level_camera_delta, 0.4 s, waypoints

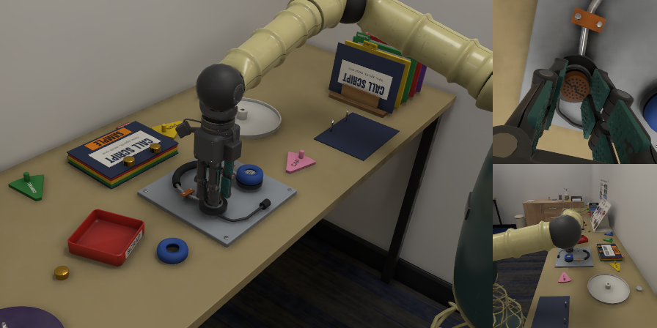R -6 699 971, 1 100 0, 59 0 81, 27. Base. Camera 761, 5 54 84, 100 -9 0

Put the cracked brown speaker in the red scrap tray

R488464492500500500492 B500500500
